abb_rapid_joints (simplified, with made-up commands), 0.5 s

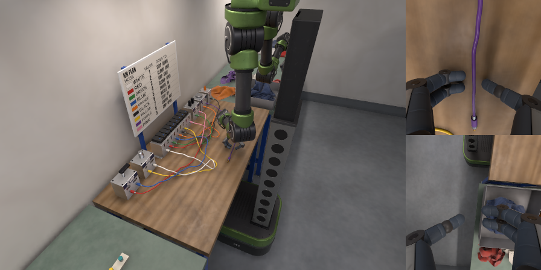R joints 97 10 109 -43 -108 -128, -46 -616 277, -3 16 -99, 98 18 0, 27, tips 0 -22 129, 12 21 131, -12 21 130. L joints -56 -18 91 32 -97 52, 144 23 2, 0 0 -100, -100 2 0, 25, tips 0 22 130, 12 -20 131, -12 -21 131. Torso joints 807. Base. Camera -152 1073 969, 34 -71 -62, -91 -41 -3
T_ROB_R: MoveAbsJ [96.8,10.1,108.6,-43.3,-107.6,-128.4], v10, fine, tool0;
T_ROB_R: g_MoveTo 26.5;
T_ROB_R: Set_thumb [0.0,-22.2,129.4];
T_ROB_R: Set_index [11.5,21.4,130.9];
T_ROB_R: Set_middle [-11.5,21.3,130.3];
T_ROB_L: MoveAbsJ [-55.9,-17.7,90.9,31.9,-97.3,52.2], v10, fine, tool0;
T_ROB_L: g_MoveTo 25.3;
T_ROB_L: Set_thumb [0.0,21.9,129.6];
T_ROB_L: Set_index [11.5,-20.5,130.8];
T_ROB_L: Set_middle [-11.5,-20.5,130.9];
Set_torso [807.2];
Set_base [0.0,0.0,0.0];

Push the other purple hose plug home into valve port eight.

T_ROB_R: g_MoveTo 27.3;
T_ROB_R: Set_thumb [0.0,-22.4,129.1];
T_ROB_R: Set_index [11.5,21.3,131.0];
T_ROB_R: Set_middle [-11.5,21.6,130.4];
T_ROB_L: MoveAbsJ [-54.8,-20.0,95.7,31.9,-99.8,53.0], v40, fine, tool0;
T_ROB_L: g_MoveTo 26.9;
T_ROB_L: Set_thumb [0.0,22.2,129.5];
T_ROB_L: Set_index [11.5,-21.2,130.9];
T_ROB_L: Set_middle [-11.5,-21.0,130.8];
Set_base [0.0,0.1,0.0];
